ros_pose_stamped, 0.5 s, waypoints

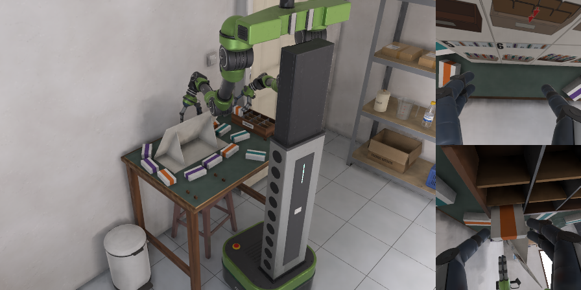R 606 -218 921, -15 69 -71, -98 -19 2, 59, tips 0 -39 145, 12 38 146, -12 38 146. L 596 156 976, 3 -2 -100, -8 100 -2, 111, tips 0 65 146, 12 -63 147, -12 -64 147. Base. Camera -1218 1221 2168, 68 -48 -55, -57 -82 0
right_pose: {position: {x: 0.6058, y: -0.2175, z: 0.9208}, orientation: {x: -0.712, y: 0.590, z: 0.300, w: 0.235}}
right_gripper: {position: 0.0594}
right_thumb: {thumb_x: 0.0000, thumb_y: -0.0387, thumb_z: 0.1448}
right_index: {index_x: 0.0115, index_y: 0.0378, index_z: 0.1462}
right_middle: {middle_x: -0.0115, middle_y: 0.0379, middle_z: 0.1464}
left_pose: {position: {x: 0.5960, y: 0.1556, z: 0.9758}, orientation: {x: -0.042, y: 0.999, z: -0.012, w: 0.013}}
left_gripper: {position: 0.1112}
left_thumb: {thumb_x: 0.0000, thumb_y: 0.0648, thumb_z: 0.1456}
left_index: {index_x: 0.0115, index_y: -0.0635, index_z: 0.1469}
left_middle: {middle_x: -0.0115, middle_y: -0.0636, middle_z: 0.1471}
base: {forward: 0.0000, left: 0.0000, turn_left: 0.000}

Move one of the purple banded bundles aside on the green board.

right_pose: {position: {x: 0.6336, y: -0.2335, z: 1.0069}, orientation: {x: -0.733, y: 0.581, z: 0.246, w: 0.253}}
right_gripper: {position: 0.0595}
right_thumb: {thumb_x: 0.0000, thumb_y: -0.0382, thumb_z: 0.1448}
right_index: {index_x: 0.0115, index_y: 0.0382, index_z: 0.1462}
right_middle: {middle_x: -0.0115, middle_y: 0.0383, middle_z: 0.1464}
left_pose: {position: {x: 0.6102, y: 0.3600, z: 0.9244}, orientation: {x: 0.197, y: 0.980, z: -0.025, w: -0.002}}
left_gripper: {position: 0.0713}
left_thumb: {thumb_x: 0.0000, thumb_y: 0.0448, thumb_z: 0.1455}
left_index: {index_x: 0.0115, index_y: -0.0433, index_z: 0.1468}
left_middle: {middle_x: -0.0115, middle_y: -0.0452, middle_z: 0.1465}
base: {forward: 0.0000, left: -0.0001, turn_left: 0.000}
